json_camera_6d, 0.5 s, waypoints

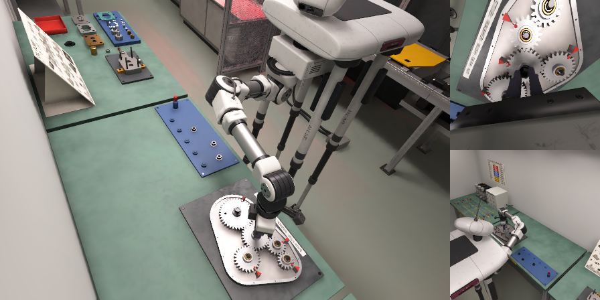R 98 240 849, -12 68 72, -14 70 -70, 16. Base. Camera 832, 13 -68 -72
{"arm": {"position": [0.098, 0.240, 0.849], "rotation": [0.983, 0.185, -0.008, -0.138, 0.705, -0.696], "gripper": 0.016}, "base": [0.000, 0.000, 0.000]}

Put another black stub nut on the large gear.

{"arm": {"position": [0.097, 0.239, 0.848], "rotation": [0.666, 0.593, -0.452, -0.735, 0.421, -0.532], "gripper": 0.032}, "base": [0.000, 0.000, 0.000]}
